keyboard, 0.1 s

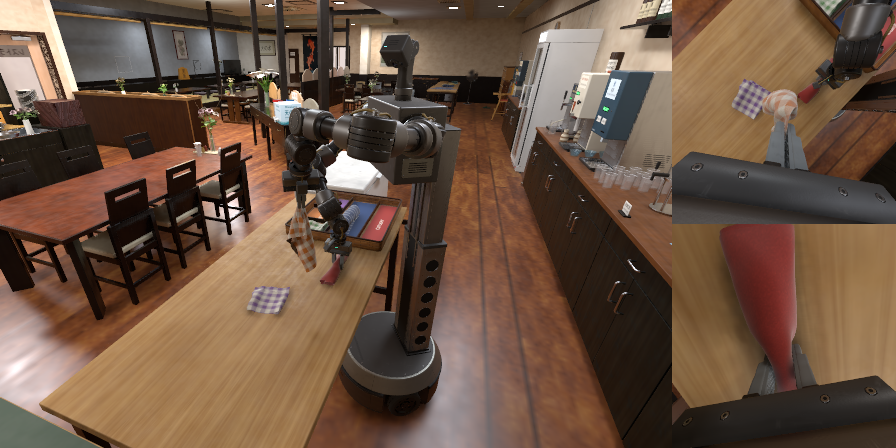R 13 829 1233, 0 100 0, -94 0 33, 22. L -112 435 1005, -6 95 30, 98 0 20, 2. Base. Camera 841, 0 45 89, 100 0 0

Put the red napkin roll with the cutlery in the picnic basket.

R> r1 x5 L> x2
